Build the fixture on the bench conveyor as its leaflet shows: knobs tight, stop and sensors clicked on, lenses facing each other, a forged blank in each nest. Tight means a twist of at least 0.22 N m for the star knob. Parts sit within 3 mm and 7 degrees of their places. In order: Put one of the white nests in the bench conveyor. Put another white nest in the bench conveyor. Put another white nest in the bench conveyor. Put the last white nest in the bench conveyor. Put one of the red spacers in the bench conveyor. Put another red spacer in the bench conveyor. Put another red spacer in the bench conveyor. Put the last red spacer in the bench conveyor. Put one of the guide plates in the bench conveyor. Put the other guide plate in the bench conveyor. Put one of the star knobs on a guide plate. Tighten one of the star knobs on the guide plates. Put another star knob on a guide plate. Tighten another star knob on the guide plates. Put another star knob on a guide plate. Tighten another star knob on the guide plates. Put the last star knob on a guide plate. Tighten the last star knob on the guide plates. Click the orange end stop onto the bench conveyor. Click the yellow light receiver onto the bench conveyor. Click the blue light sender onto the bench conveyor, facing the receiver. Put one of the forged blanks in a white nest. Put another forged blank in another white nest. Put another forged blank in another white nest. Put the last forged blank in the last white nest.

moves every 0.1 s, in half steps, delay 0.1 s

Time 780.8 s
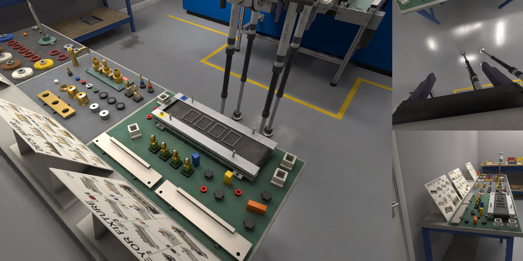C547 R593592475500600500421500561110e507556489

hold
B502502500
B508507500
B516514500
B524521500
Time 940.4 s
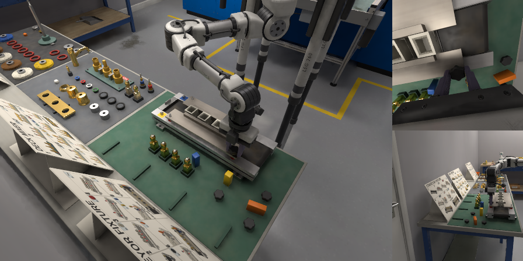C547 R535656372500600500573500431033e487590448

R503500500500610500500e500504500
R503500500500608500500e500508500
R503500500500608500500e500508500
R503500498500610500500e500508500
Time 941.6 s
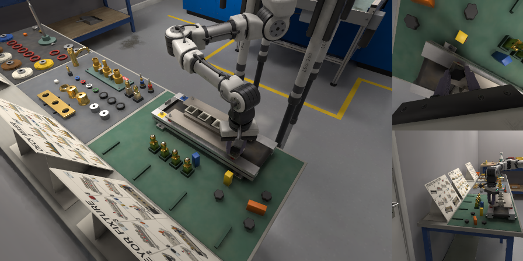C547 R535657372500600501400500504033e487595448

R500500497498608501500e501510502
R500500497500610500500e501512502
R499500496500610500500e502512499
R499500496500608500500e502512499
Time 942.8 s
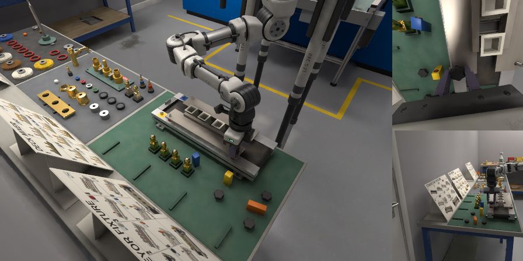C547 R535657372500600500554500584033e488603449

R500500500500500500515
R500500500500500500513
hold
hold
hold
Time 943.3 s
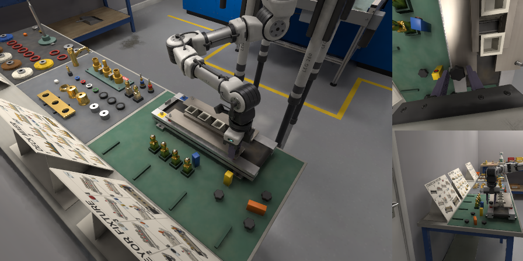C547 R535657372500600500554500584047e488603449

hold
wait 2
R500500500500492500500
R500500500500456500500
R500500500500414500500e498486501
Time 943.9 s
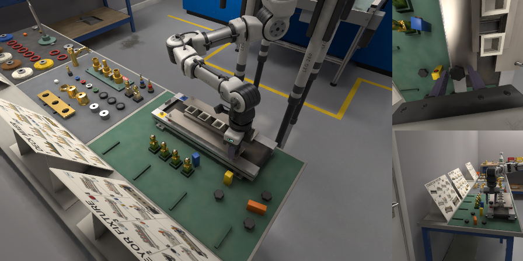C547 R535657372500600500552500585046e488603449

R500500500500394500500e497480500
R498500501500392500500e497482500
R500500500500392500500e499488498
R499498498500392500500e498486501
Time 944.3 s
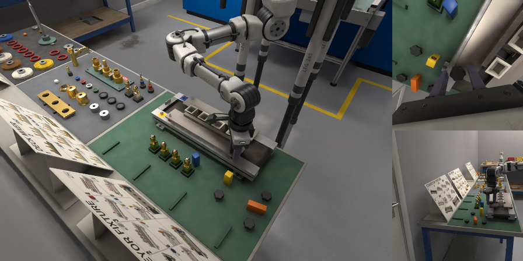C547 R535657372500600500485500599046e487600449

R500500500500390500500e500488497
R500500500500390500500e500490497
R502500499500392500500e499490498
R502500499500392500500e499488498
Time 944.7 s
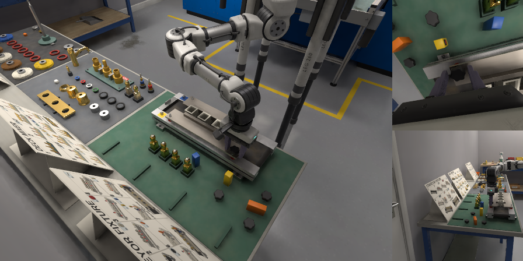C547 R535657372500600500418500557046e487597448

R500500500500392500500e498490501
R498500501500390500500e500490500
R498500501500390500500e500490500
R500500500500392500500e498490501
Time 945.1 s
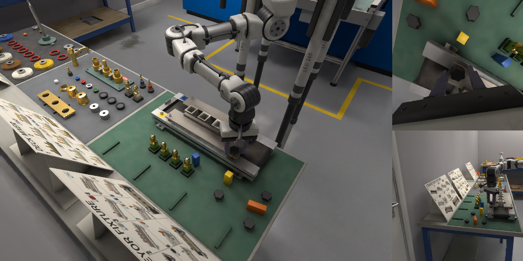C547 R535657372500600500402500480046e487595448

R500500500500392500500e500490497
R501500502500392500500e498492501
R501500502500392500500e500492500
R500500500500390500500e500494500
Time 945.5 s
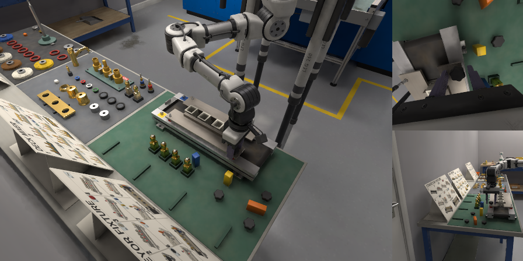C547 R535657372500600500446500416046e487593448

R500500500500390500500e500494500
R500500500500392500500e498492501
R500500500500392500500e498492501
R500500500500390500500e498494501
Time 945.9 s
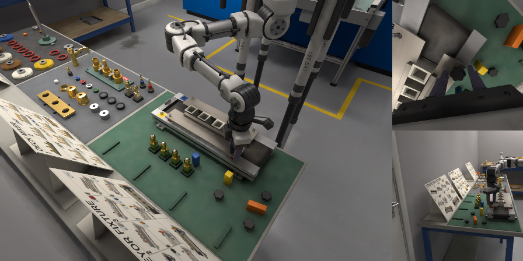C547 R535657372500600500523500403046e487591448

R500498500500390500500e500492500
R500500500500392500500e500496500
R500500500500392500500e498494501
R500502500500398500500e499496498
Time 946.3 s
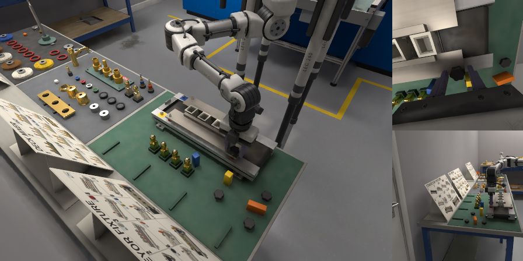C547 R535656372500600500586500450046e487590448

R499500498500436500500e499496498
R500498500500476500500
hold
hold
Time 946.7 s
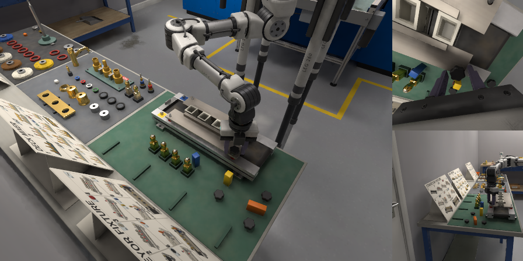C547 R535657372500600500600500496046e487589448

R500500500500502500496
R500500500
hold
hold
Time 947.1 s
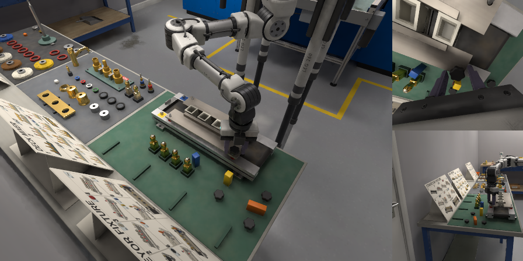C547 R535657372500600500600500496042e487589448

R500500500500500500496
hold
R500500500500500500496
hold
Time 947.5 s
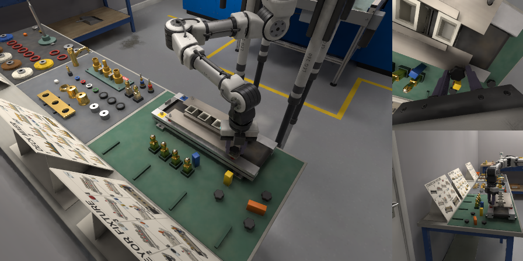C547 R535657372500600500600500496034e487589448

R500500500500500500496
hold
R502500499500500500496
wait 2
R500500500500544500500
R500502500500590500500
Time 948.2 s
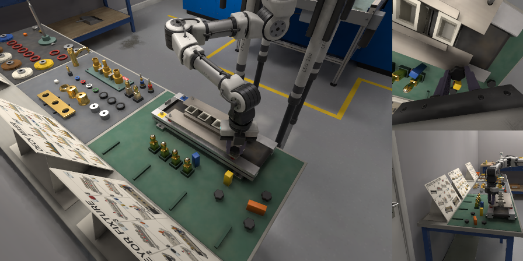C547 R535657372500600500600500496033e487589448

R500502500500608500500e498504504
R502502499500608500500
R502502499500608500500
R500500500498608501500e500508503
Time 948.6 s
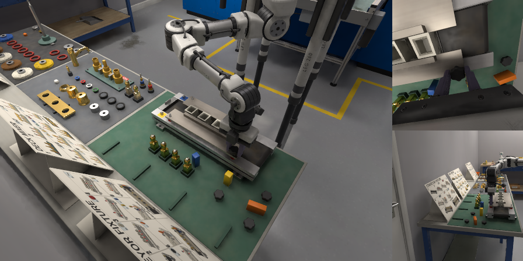C547 R535657372500600500572500431033e487590448

R500502500498610501500e498502501
R500502500500610500500e500502500
R500502500500608500500e500508500
R501502502500608500500e500508503
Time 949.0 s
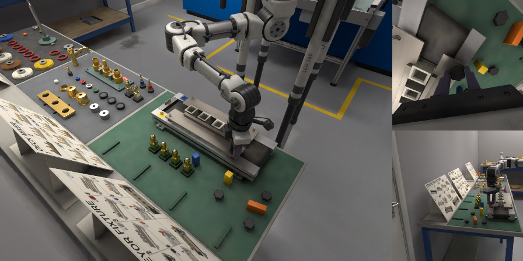C547 R535657372500600500500500400033e487592448

R500502500500610500500e500510503
R500502500500610500500e500510503
R500502500500610500500e500510500
R500502500500608500500e498510504
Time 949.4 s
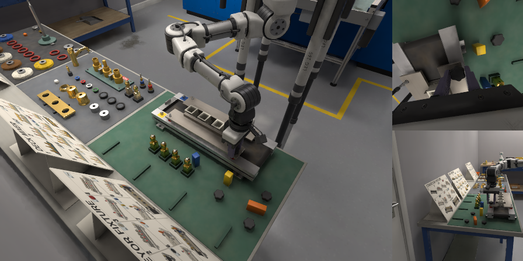C547 R535657372500600500428500431033e487593448

R500502500500608500500e500512503
R500502500500610500500e500512503
R500502500500610500500e500512503
R502502499500608500500e500512503
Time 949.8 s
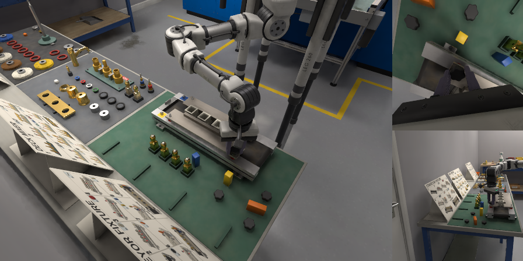C547 R535657372500600500400500504033e487595448

R500500500500608500500e501510502
R500500500500610500500e501512502
R500500500500610500500e501512502
R502500499500608500500e502514499
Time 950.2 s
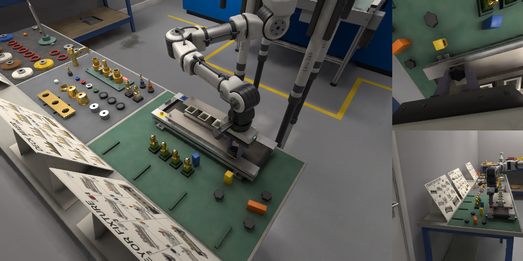C547 R535657372500600500433500575033e487598449

R502500499500608500500e502514499
R502500499500610500500e502514499
R502500499500610500500e503514500
R500500500500602500500e503514500
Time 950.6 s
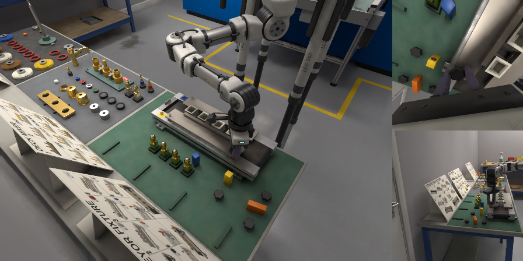C547 R535657372500600500508500600033e487601449

R500500500500564500500
hold
R502500499500504500500
hold
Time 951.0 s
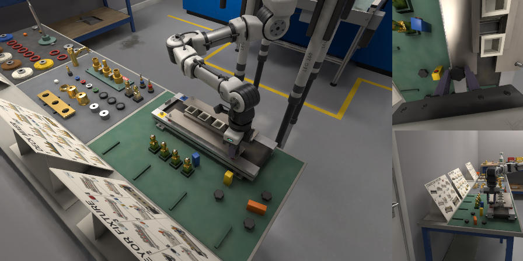C547 R535657372500600500553500585033e488603449

hold
R500500500500500500514
R500500500500500500513
hold
hold
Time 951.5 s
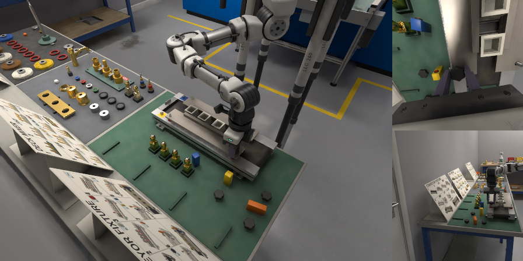C547 R535657372500600500554500584033e488603449

hold
hold
R500500500500492500500
R500500500500454500500
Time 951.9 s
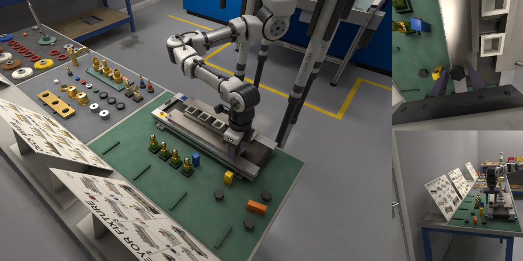C547 R535657372500600500553500585046e488603449

R500500500500414500500e499486498
R500500500500396500500e497482500
R500500500500392500500e499484498
R500500500500392500500e499486498
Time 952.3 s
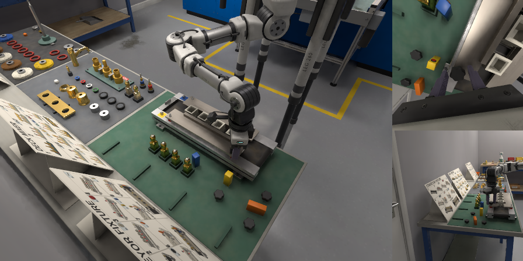C547 R535657372500600500495500600046e487601449

R500500500500392500500e499486498
R500502500500390500500e499488498
R500500500500390500500e499488498
R500500500500392500500e499488498
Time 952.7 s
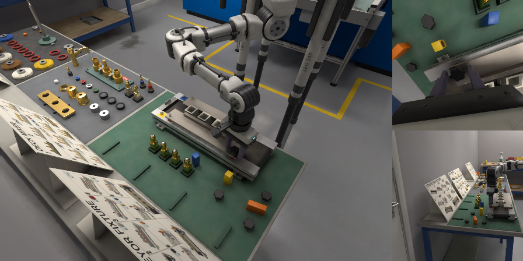C547 R535657372500600500424500565046e487598449

R500498500500392500500e500488497
R500498500500390500500e500488497
R502500499500390500500e500490497
R500500500500392500500e502492496
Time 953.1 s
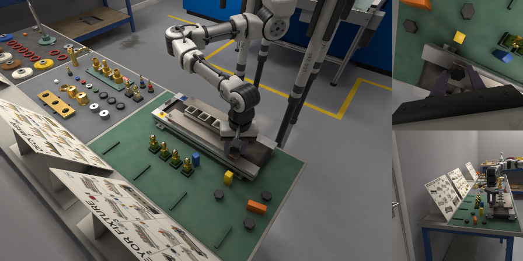C547 R535657372500600500400500490046e487595449

R500500500500392500500e498490501
R500502500500392500500e498490501
R500500500500390500500e500492497
R499498498500390500500e500490497
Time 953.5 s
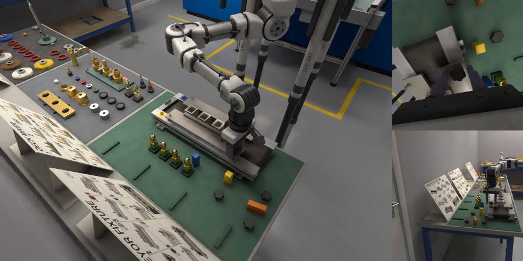C547 R535657372500600500438500422046e487593448

R500500500500392500500e500496500
R500498500500392500500e500494500
R500500500500392500500e498492501
R500502500500392500500e498492501
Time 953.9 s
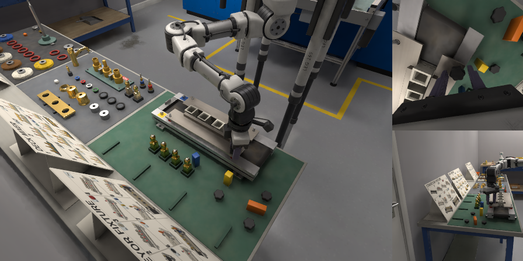C547 R535657372500600500513500401046e487592448

R500500500500390500500e500494500
R500500500500390500500e498492501
R500502500500392500500e500494500
R500500500500392500500e498496501
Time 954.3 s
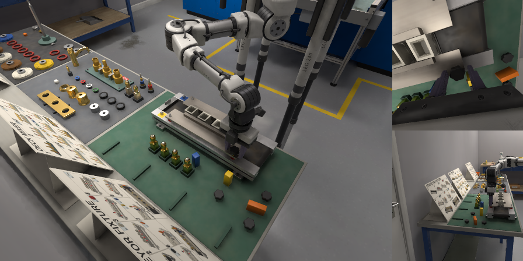C547 R535657372500600500581500441046e487590448

R500498500500398500500e498492501
R501502502500436500500e498498501
R500500500500476500500
hold
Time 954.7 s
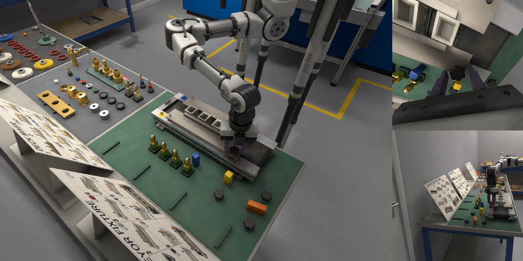C547 R535657372500600500600500496046e487589448

hold
R500500500499502498496
hold
R500500500500500500500
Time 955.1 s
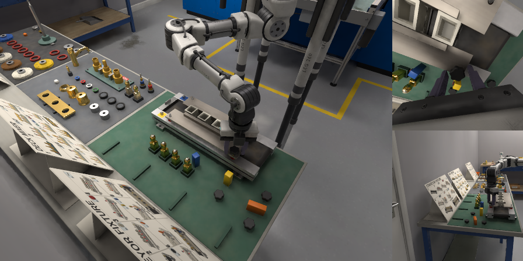C547 R535657372500600500600500496046e487589448

R500500500500500500496
hold
R500500500500500500496
hold
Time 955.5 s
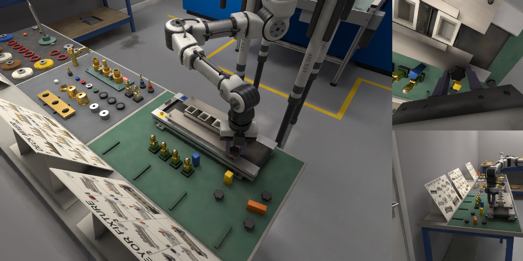C547 R535657372500600500600500496033e487589448

R500500500500500500496
hold
hold
R500500500500500500506
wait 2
R500500500500542500500
R500500500500582500500e500502500
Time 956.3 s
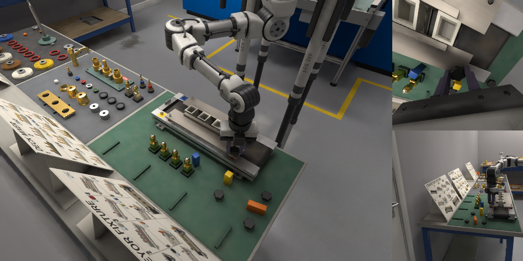C547 R535657372500600500600500496033e487589448

R500500500500600500500e502500496
R502500499500600500500e500504500
R502500499500600500500e500506500
R502500499500602500500e500504500
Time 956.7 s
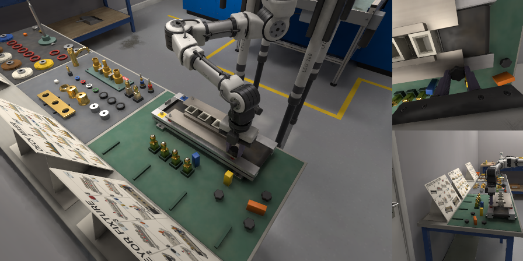C547 R535657372500600500576500435033e487590448

R502500499500602500500e500506500
R503500500500600500500e500508500
R502500499500600500500e500508500
R502500499500602500500e500508500
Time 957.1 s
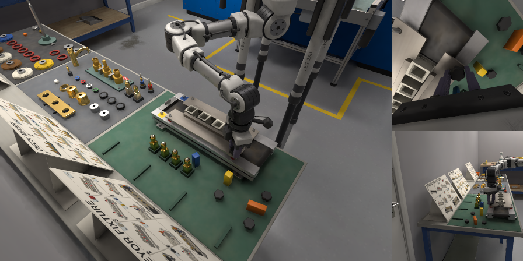C547 R535657372500600500511500401033e487591448

R502500499500602500500e500506500
R502500499500600500500e500508500
R502500499500600500500e500508500
R502500499500594500500e500508500
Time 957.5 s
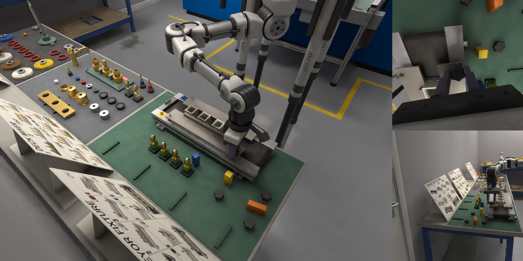C547 R535657372500600500441500419033e487593448

R502500499500560500500e500506500
R502500499500522500500e500502500
hold
hold
